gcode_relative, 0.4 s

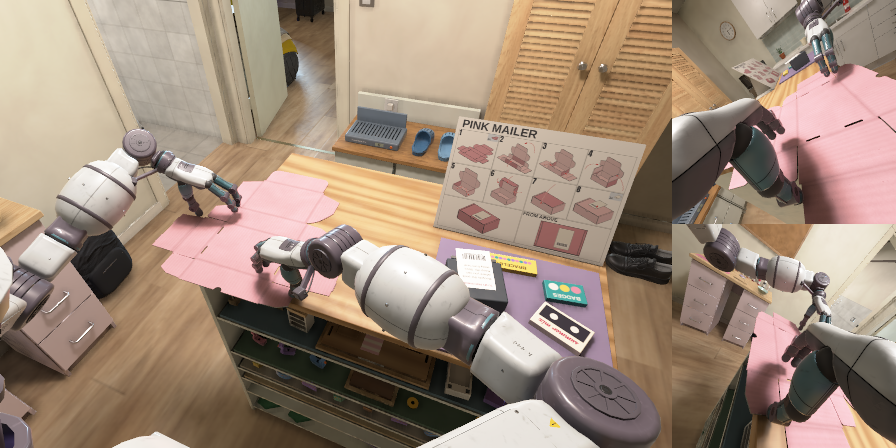R 614 29 924, 7 25 -96, 25 93 26, 81, tips 21 7 153, 30 108 155, 6 108 154. L 780 318 923, 9 -26 -96, -25 93 -27, 100, tips 21 2 153, 30 -118 154, 6 -118 154. Base. Camera 126 -342 1649, 67 29 -68, 38 -93 -3

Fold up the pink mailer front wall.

T1 G91 G1 X-2.4 Y-3.7 Z9.8 A0.0 B0.0 C0.0 S81.0
T2 G91 G1 X1.6 Y-0.6 Z10.2 A0.0 B0.0 C0.0 S100.1
